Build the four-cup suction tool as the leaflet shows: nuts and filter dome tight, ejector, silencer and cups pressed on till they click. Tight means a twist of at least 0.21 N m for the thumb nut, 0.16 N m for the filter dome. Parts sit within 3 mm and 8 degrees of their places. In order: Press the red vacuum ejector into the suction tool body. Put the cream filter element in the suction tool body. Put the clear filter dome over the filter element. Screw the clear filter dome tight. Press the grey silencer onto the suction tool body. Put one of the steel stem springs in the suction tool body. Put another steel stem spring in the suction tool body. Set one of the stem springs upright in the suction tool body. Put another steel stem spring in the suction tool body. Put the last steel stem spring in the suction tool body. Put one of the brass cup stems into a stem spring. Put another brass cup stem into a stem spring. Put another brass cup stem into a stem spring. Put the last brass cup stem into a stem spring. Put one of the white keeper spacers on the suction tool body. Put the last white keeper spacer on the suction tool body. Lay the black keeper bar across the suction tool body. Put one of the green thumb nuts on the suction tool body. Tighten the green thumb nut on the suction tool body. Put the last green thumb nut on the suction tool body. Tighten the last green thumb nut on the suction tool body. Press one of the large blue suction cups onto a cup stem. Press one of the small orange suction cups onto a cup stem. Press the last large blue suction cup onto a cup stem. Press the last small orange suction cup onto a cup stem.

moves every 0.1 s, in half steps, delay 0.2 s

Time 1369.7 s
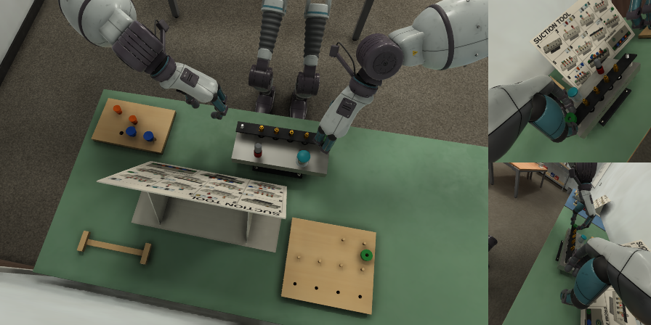C569 R465705375500600500594500465040t522528653i534589654m509588655e368660466 L548713355500600500558500582019t522463653i534423655m508424654e673635407

L500500500500550500500
L500500500500550500500
L498500500500550500500
L498500500502550502500
L500500500502544500500t499482494m500507497
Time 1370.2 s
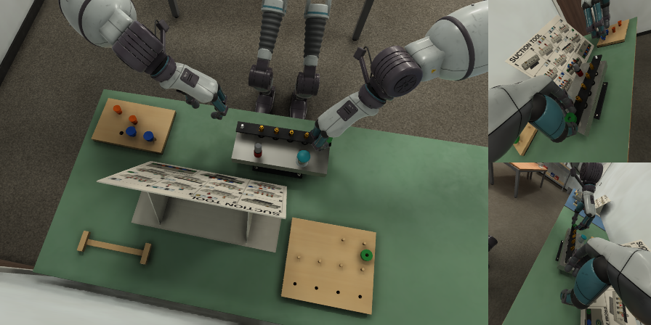C569 R465705374500600500594500465040t522528653i534589654m509588655e368660466 L548713355500600500587500550019t522463653i534423655m508424654e675639409

L500500500500538500500
L500500500500528500500
L500500500500520500500
hold
L500500500500504500500
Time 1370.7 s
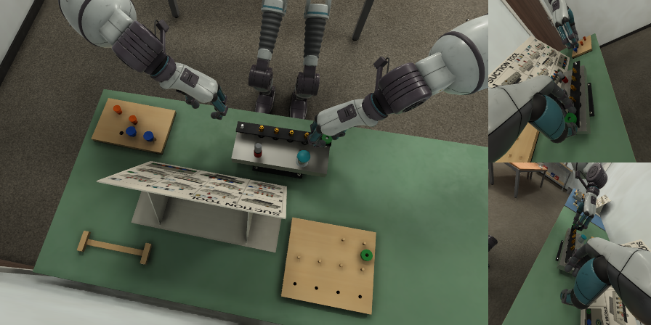C569 R465705374500600500594500465040t522528653i534589654m509588655e368660466 L548713355500600500598500519019t521463653i534424655m508424654e674643406

hold
hold
hold
hold
L500498500
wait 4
L500500500500506500500
L500500500500512500500
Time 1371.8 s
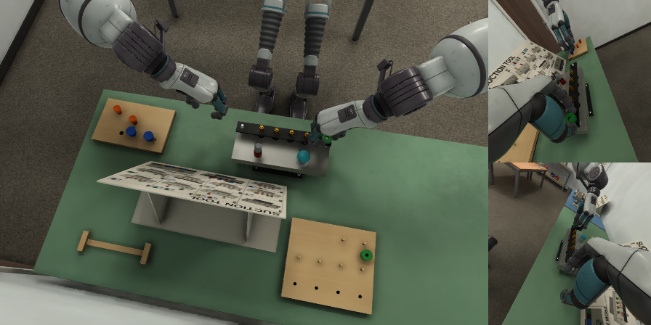C569 R465705374500600500594500465040t522528653i534589654m509588655e368660466 L548713355500600500599500516019t521463653i534424655m508424654e674643406

L500500500500522500500
L500500500500532500500
L500498498502540500500
L500500498502546498500e478520468
L500500500500550498500t500482495i498511496m500507498
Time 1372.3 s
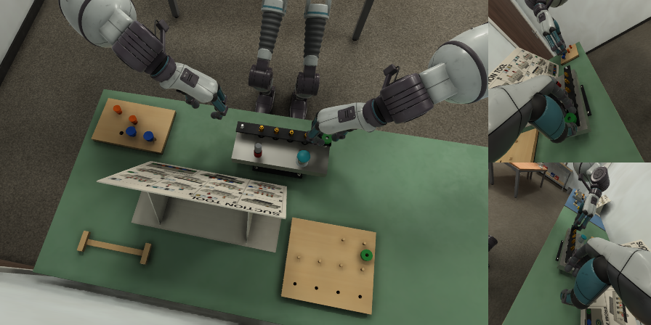C569 R465705374500600500594500465040t522528653i534589654m509588655e368660466 L548713355499600500600501495018t521463653i534424655m508424654e672646403

L500500500500552500500
L500500500500550500500
L500500498502550500500
L500500500502550498500
R500500500 L498500500500550498500
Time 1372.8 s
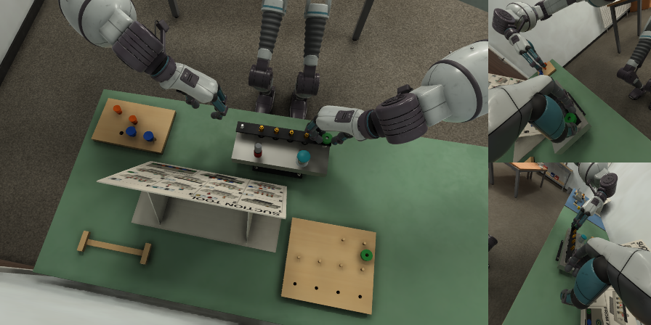C569 R465705374500600500594500465040t522528653i534589654m509588655e368659466 L548713355499600500588501453018t521463653i534424655m508424654e666649394

L498500500500550498500
L500500500500550498500
L500500500502550498500
L500500500502550498500
L500500500500550498500
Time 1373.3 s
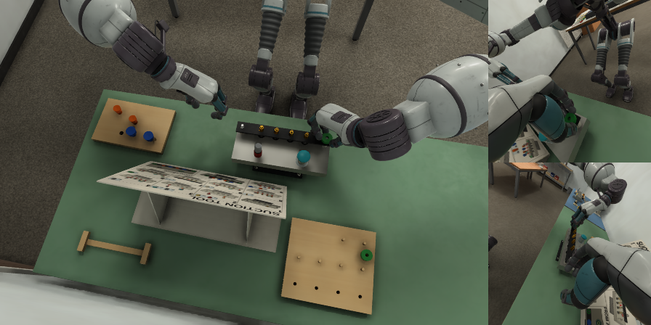C569 R465705374500600500594500465040t522528653i534589654m509588655e368659466 L548713355499600500560501420018t520463653i534424655m508424654e656649386

L500500500500550498500e458504471
L500500500500550498500
L500500500500550498500
L498498500500550498500
L500498500500550498500
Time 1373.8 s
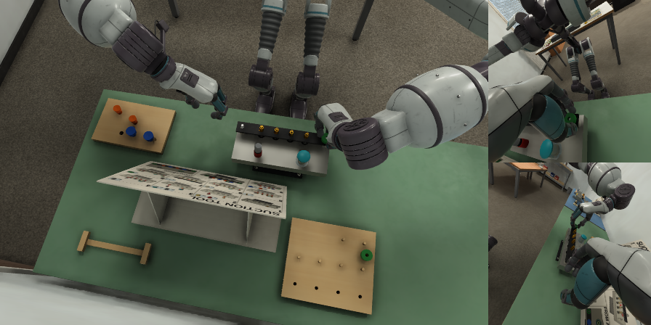C569 R465705374500600500594500465040t522528653i534589654m509588655e368659466 L548713355499600501521501402018t520463653i534424655m508424654e645650379

L500500500500550498500
L500498502500548498500
L498498502500544498500
L498500502498538498500e475500488
L500500502498528498500e482504491
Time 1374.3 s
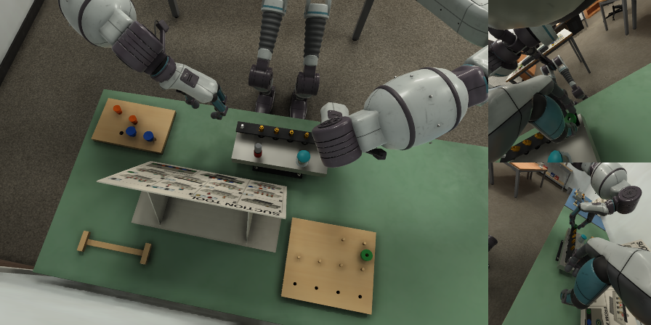C569 R465705374500600500594500465040t522528653i534589654m509588655e368659466 L548713355500600501479501402018t520463653i534424655m508424655e636649375

L500498502500518498500
L500498502500510498500
hold
hold
Lt501486496i499508498m500505498
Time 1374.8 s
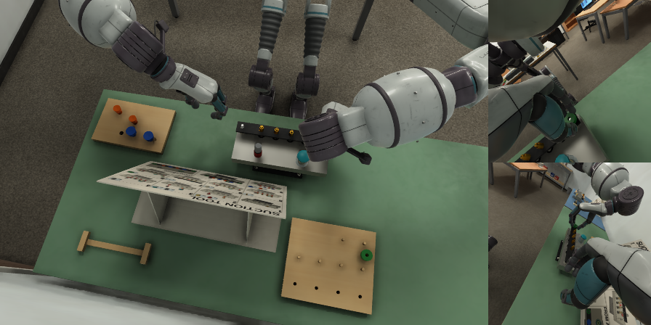C569 R465705374500600500594500465040t522528653i534589654m509588655e368660466 L548713355500600501464501407018t520463653i534425654m508424654e634649374

Lt500495499i500503499m500502499
Lt500501500i500499500m500499500
hold
L500500500i499499500m500499500
Lt500500499i500499500m500499500
Lt500502500i500497500m500496500
Lt500504500i500493500m500492500
Lt500504500i500492500
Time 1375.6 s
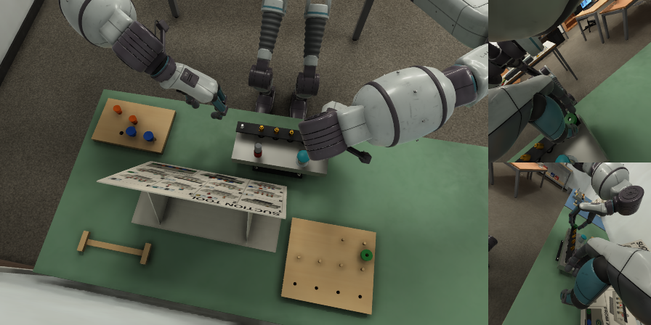C569 R465705374500600500594500465040t522528653i534589654m509588655e368660466 L548713355500600500464501407023t521466653i534423655m508422655e634649374

Lt501502500i500496500m501497500
L500498500500498500500t501499500
L500496500500494500500
L500490500500488500500
L500486500500478500500
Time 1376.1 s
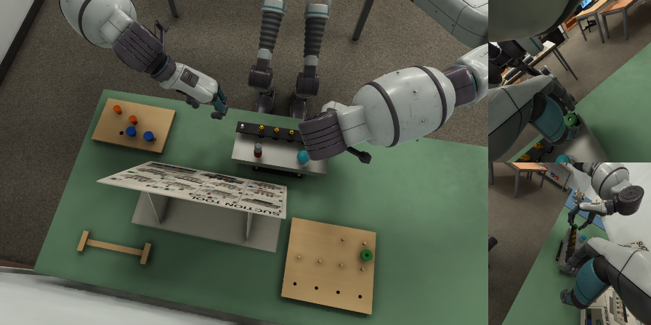C569 R465705374500600500594500465040t522528653i534589654m509588655e368660466 L548713355500600500465501406033t521469653i534416655m509416655e634649374

L500484500500470500500
L502486500500462502500
L502488500500458502500
L502492500500454500500
L500496500500450500500
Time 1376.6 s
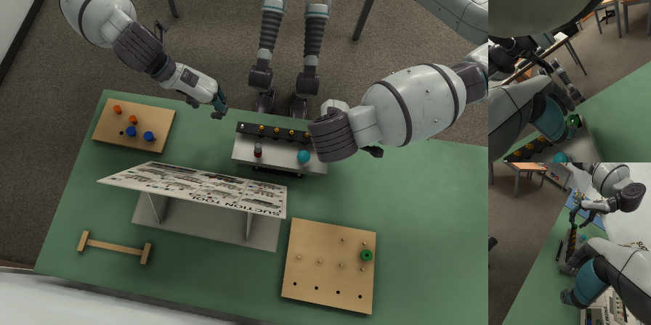C569 R465705374500600500594500465040t522528653i534589654m509588655e368660466 L548710355500600500488500401031t521468653i534416655m509416655e639647377

L500500500500438500500e550508525
L500502500500430502500
L502502500500426502500
L502502500500424502500
L500500500500424502500
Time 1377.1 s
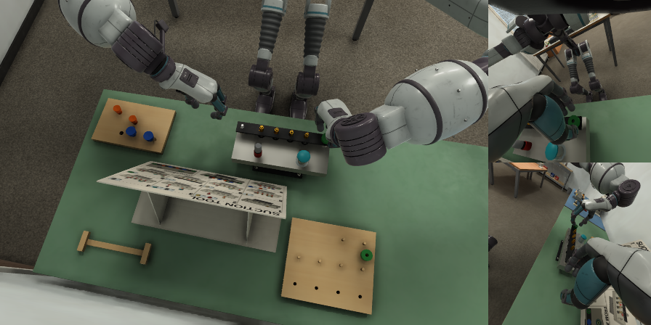C569 R465705374500600500594500465040t522528653i534589654m509588655e368660466 L548709355501600500539500408031t521468653i534416655m509416655e650648383

L500500500498424502500
L500500500498424502500
L502500502498424502500e563500555
L502500502498424502500
L502500500498424502500
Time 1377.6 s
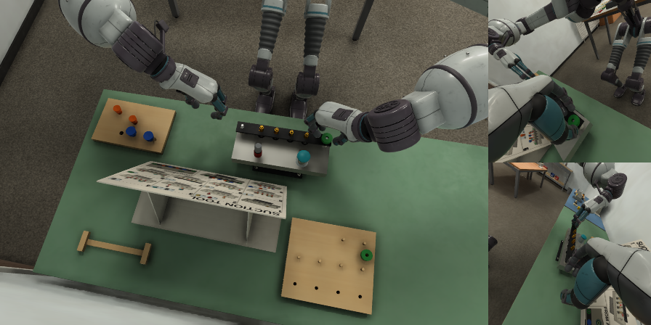C569 R465705374500600500594500465040t522528653i534589654m509588655e368660466 L548709355501600501587499451031t521468653i534416655m509416655e665646395

L500498500498424502500
L500498502498424502500
L500498502498426500500e526472542
L500500502498430500500
L498500500498432500500
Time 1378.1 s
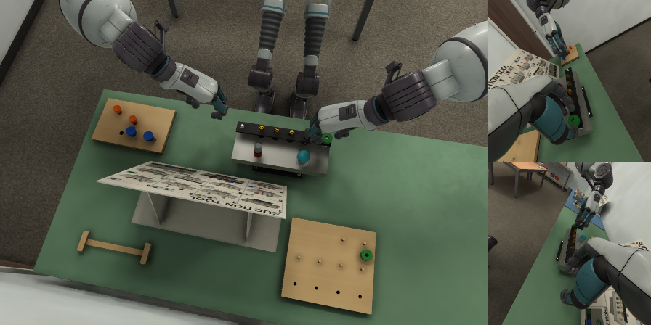C569 R465705374500600500594500465040t522528653i534589654m509588655e368660466 L548709355501600501599499515031t521468653i534416655m509416655e674640406

L498498500498434500500
L500498502498434500500e494464509
L500500502498432498500e488470500
L500502502498430498500
L500504500498428498500
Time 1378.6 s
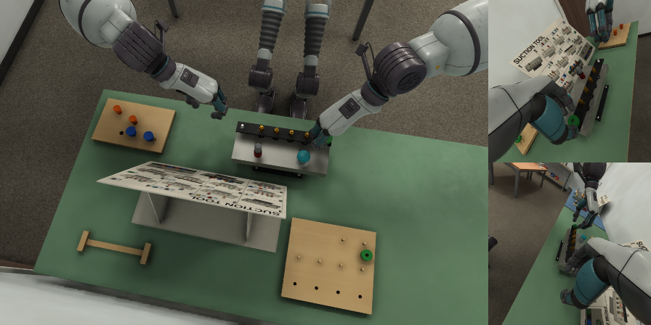C569 R465705375500600500594500465040t522528653i534589654m509588655e368659466 L548709355500600502574499567031t521468653i534416655m509416655e674632410

L498498498498426498500
L498500500497424496500e438452461
L498500500497424496500e427452457
L500500500499424496500e418450454
L500500500499426496500e413450459
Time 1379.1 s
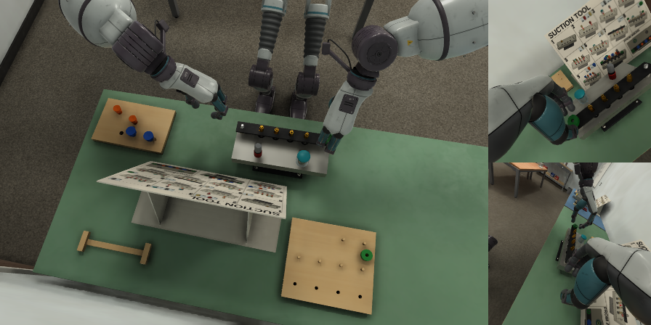C569 R465705375500600500594500465040t522528653i534589654m509588655e368660466 L548709355499600501520499598031t521468653i534416655m509416655e662622403

L500498500499434496500e418456463
L500502500499444496500e427468467
L500504500499452496500e442492464
L500512502499458496500e454516460
L498514500500462498500e460518463
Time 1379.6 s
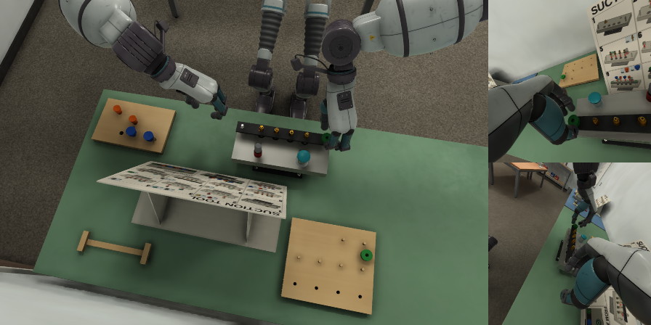C569 R465705374500600500594500465040t522528653i534589654m509588655e368659466 L548709355499600501464499593031t521468653i534416655m509416655e645614395

L498514498500468498500e462506472
L500512500502476498500
L500512500502484498500
L500508500500490498500
hold
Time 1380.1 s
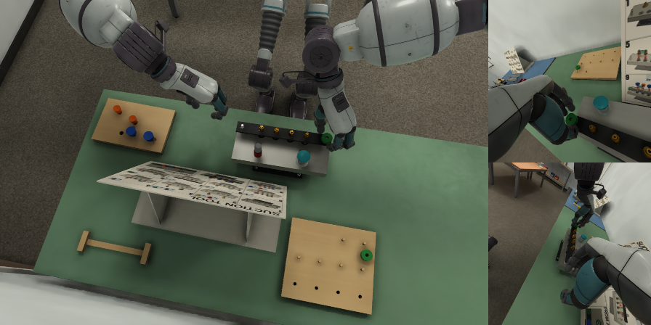C569 R465705374500600500594500465040t522528653i534589654m509588655e368660466 L548712355500600501439499580031t521468653i534416655m509416655e637616389

L500502500500498500500
hold
Lt500497500i500503500m500503500
Lt500495500i500505500m500505500
Li500505500m500505500
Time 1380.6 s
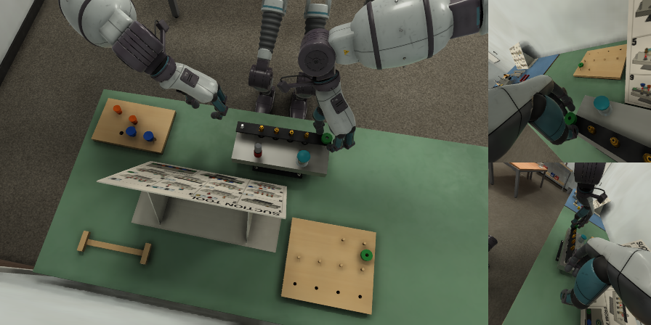C569 R465705374500600500594500465040t522528653i534589654m509588655e368660466 L548713355500600500437500577030t521468653i534417655m509417655e636616388

Lt500496500i500505500m500505500
Lt500501500i500506500m500505500
Lt500496499i499503499m500502499
Lt501488497i499505498m499505497
Lt502480494i498507497m499507496
hold
Lt502481495i499509497m500508497
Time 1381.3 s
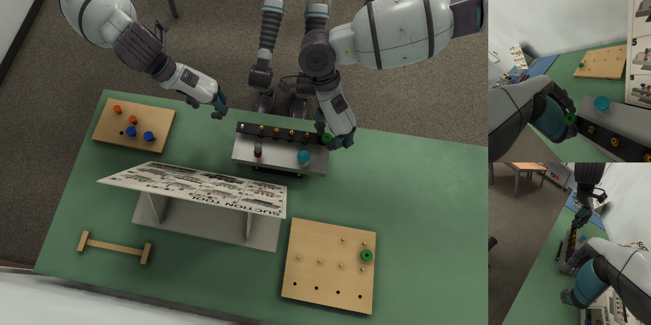C569 R465705374500600500594500465040t522528653i534589654m509588655e368660466 L548713355500600501437500578021t521464653i534422655m509422654e636616388

Lt502482495
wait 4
L502500500500506500500
L502500500500512500500
L502498500500522500500
L500498500500532500500
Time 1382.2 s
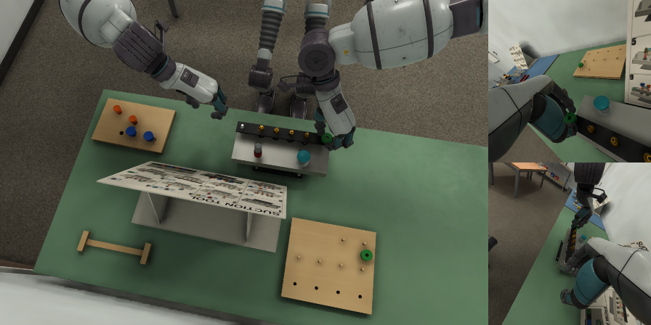C569 R465705374500600500594500465040t522528653i534589654m509588655e368660466 L548713355500600501439500579020t522463653i534422654m509423654e637616388

L500498500500540500500
L500498500500546500500e555520522
L500498500500550502500
L500498500500550502500
L500498500498550502500
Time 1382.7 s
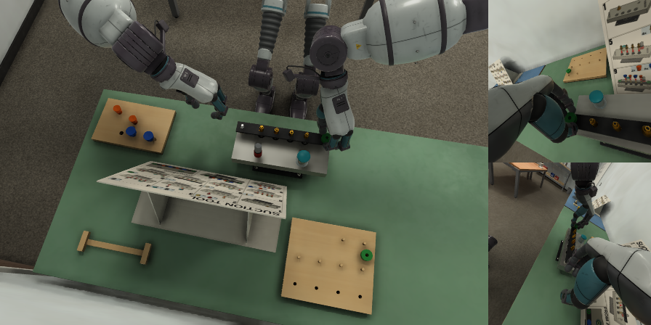C569 R465705374500600500594500465040t522528653i534589654m509588655e368660466 L548713355501600501466500594020t522463653i534422654m509423654e648620393

L500498498498550502500
L500498498500550502500
L500498498500550502500
L500498498500550502500e555538530
L500500498500550502500
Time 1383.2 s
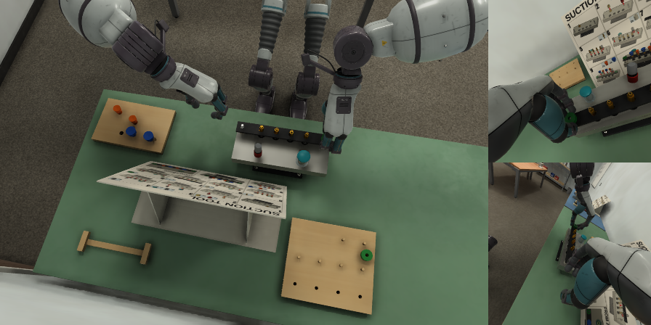C569 R465705375500600500594500465040t522528653i534589654m509588655e368660466 L548713355501600500509499600020t522463653i534422654m509423654e661626400

L502500498500550502500
L500498498500550502500
L500500498500550502500
L500500498500550502500
L500500500502550502500
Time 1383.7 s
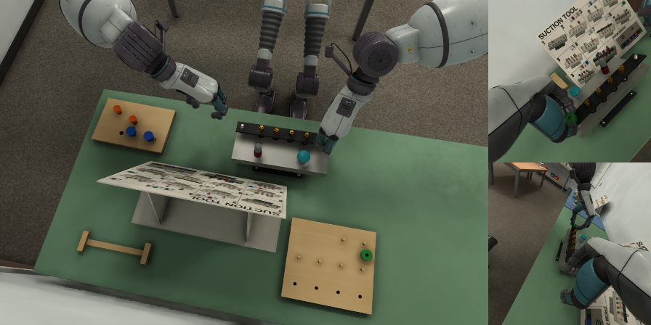C569 R465705374500600500594500465040t522528653i534589654m509588655e368660466 L548713355501600500551500586020t522463653i534422654m509423654e671633407

L500500500502550502500e518522509
L500500500502550502500e515524503
L498500500502550502500e510524498
L498500500500550502500
L498500500500548502500
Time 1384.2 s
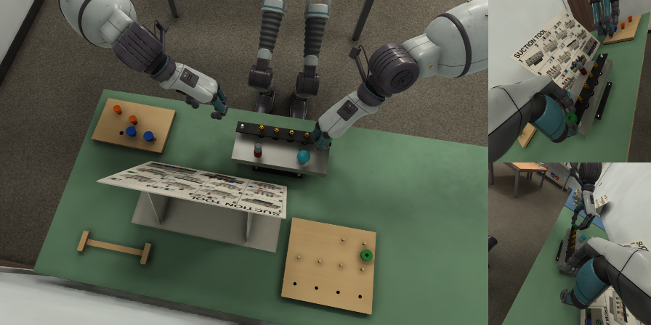C569 R465705374500600500594500465040t522528653i534589654m509588655e368659466 L548713355501600500583499556020t522463653i534422654m509423654e675637409

L498500500502544502500
L498500502502538500500
L498500502502528500500
L498498502500520500500
hold
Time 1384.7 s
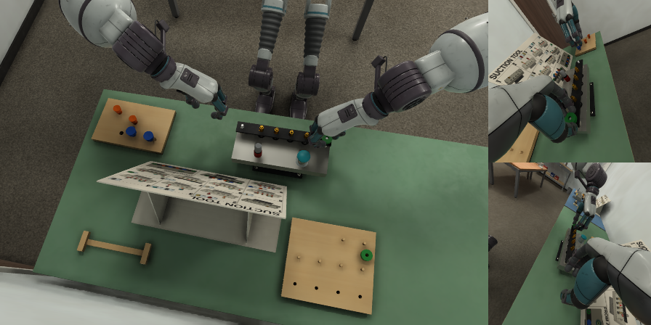C569 R465705374500600500594500465040t522528653i534589654m509588655e368660466 L548713355500600500598500522020t522463653i534422654m509423654e675642406

hold
L498500502502500500500
Lt500482495
hold
L498498502500502500500
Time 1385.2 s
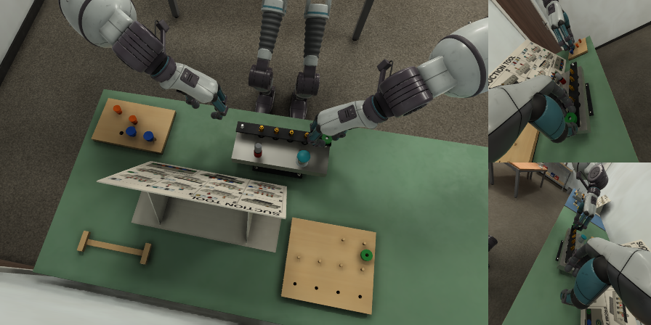C569 R465705374500600500594500465040t522528653i534589654m509588655e368660466 L548713355500600500599500516020t522463653i534422654m509423654e674643406

L500498502500506500500
L500500502500512500500
L498500502500516500500t500485496i498508498m500505498
L498500502500524500500t500487497i499506499m500504499
L498498502502530500500t500485496i499507498
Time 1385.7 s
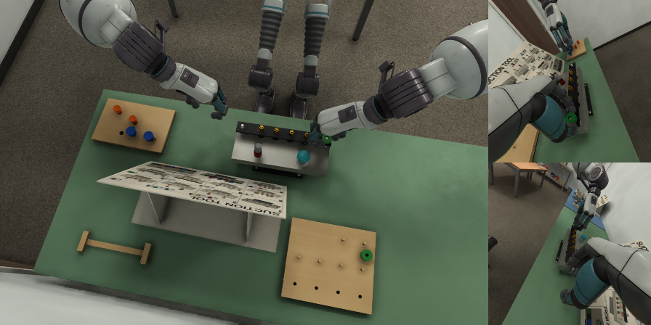C569 R465705374500600500594500465040t522528653i534589654m509588655e368660466 L548713355499600500599500510020t521463653i534422654m509423654e674644405

L498500502502532498500t501483495i499508497m500506498
L498500502502532498500t501481495i498509497m499507497
L498500502500534500500
L498500502500534500500
L498498500500534500500
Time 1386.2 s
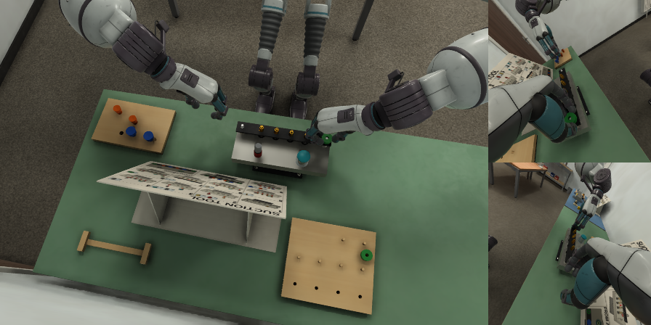C569 R465705374500600500594500465040t522528653i534589654m509588655e368660466 L548713355500600500599500485020t521463653i533422654m509423654e670646400

L498500500502534500500
L498500500502534500500
L498500502502534498500
L498500502500534498500
L498500502500534498500
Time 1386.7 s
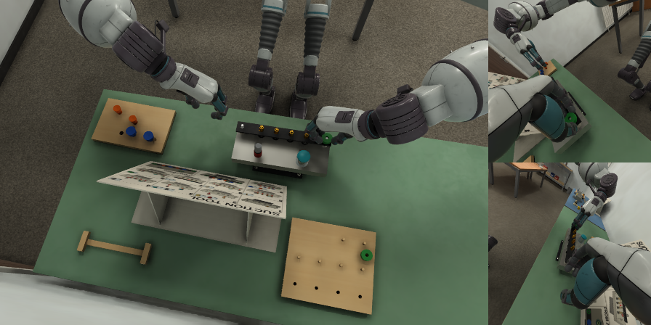C569 R465705374500600500594500465040t522528653i534589654m509588655e368660466 L548713355499600500590501457020t521463653i533422654m508424654e665648395

L498498502500534500500e475510476
L498498502502534500500
L500498502502532498500
L498498502500528498500
L500498502500522498500
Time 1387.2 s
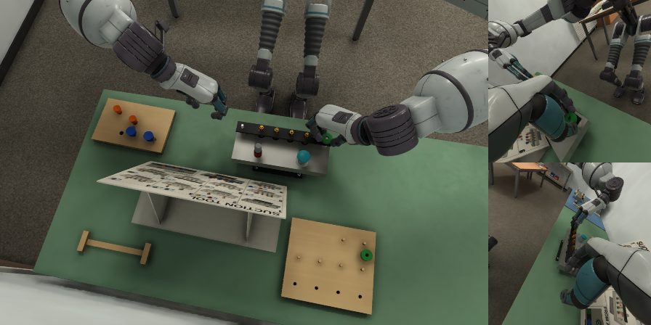C569 R465705374500600500594500465040t522528653i534589654m509588655e368660466 L548713355499600501574501433019t522463653i533422654m508424654e659649389

L500500502500516500500
L500500502500510498500t497482494i499510497m501504498
hold
hold
Lt497480493i499511497m500505498
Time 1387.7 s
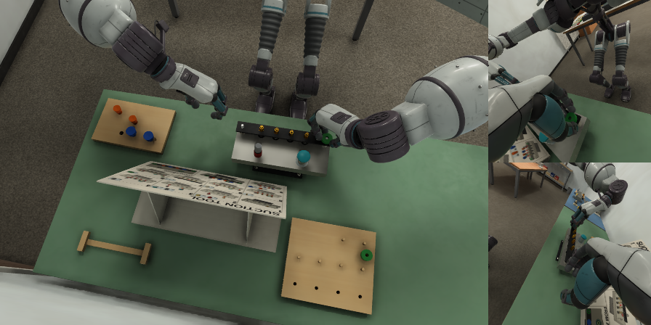C569 R465705374500600500594500465040t522528653i534589654m509588655e368660466 L548713355500600500564500423019t523462653i533422654m508424654e656649387

Lt497478493i498512497m500506498
L500498502502504500500i498512496
L500498502502508500500
L498500502500512500500m500507497
L498500502500514498500
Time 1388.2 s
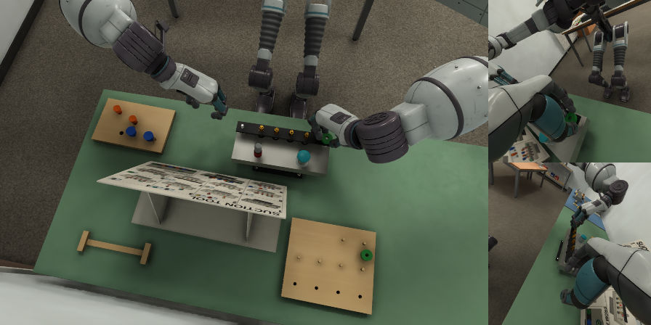C569 R465705374500600500594500465040t522528653i534589654m509588655e368660466 L548713355499600501562501421019t523462653i533422654m509424654e655649386

L501498504500520498500
L501498504500524498500
L500500502500524500500
L500500502500524500500t496478493m500506498
L500500502500526498500
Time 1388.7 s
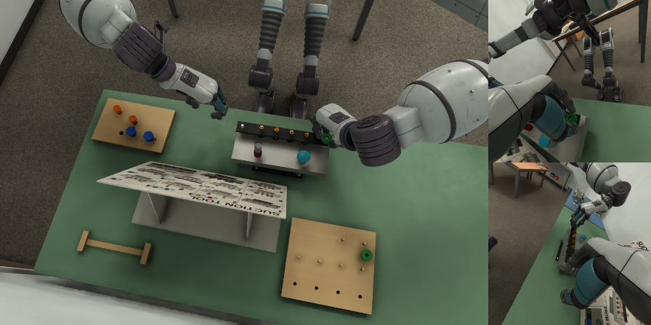C569 R465705374500600500594500465040t522528653i534589654m509588655e368660466 L548713355499600501548501412018t523462653i533422654m509425654e652649384

L500500502500526498500
L500500502500522498500
L501500504500518498500
L501500504500514498500
L500500502500512498500
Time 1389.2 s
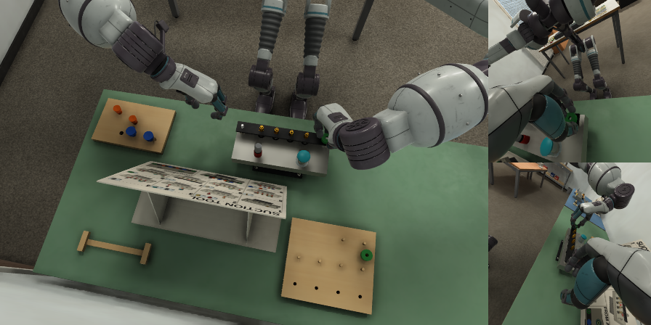C569 R465705374500600500594500465040t522528653i534589654m509588655e368660466 L548713355499600500531501405018t523462653i533422654m509425654e647649381

Lt495478492
hold
hold
L502500502500504498500
L502500502500508498500
L503500504500512500500
